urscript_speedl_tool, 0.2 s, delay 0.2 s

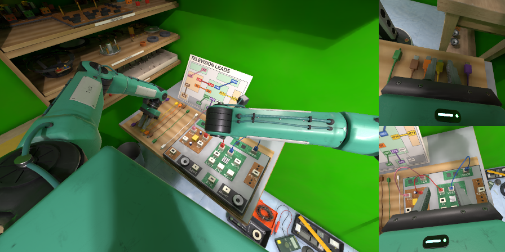R 160 458 371, 39 77 50, 79 0 -62, 55. L -269 658 552, -48 61 -62, -79 -1 61, 24. Base. Head 32 50. Camera 707, 0 77 64, 100 0 0

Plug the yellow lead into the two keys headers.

speedl(in_tool([0.000, 0.000, 0.000, 0.00, 0.00, 0.00]), a=5) # right
rq_move(127) # right
speedl(in_tool([-0.019, -0.005, 0.014, 0.03, -0.01, 0.04]), a=5) # left
rq_move(199) # left
set_base([0.000, 0.000, 0.00])
set_head([0.00, 0.00])
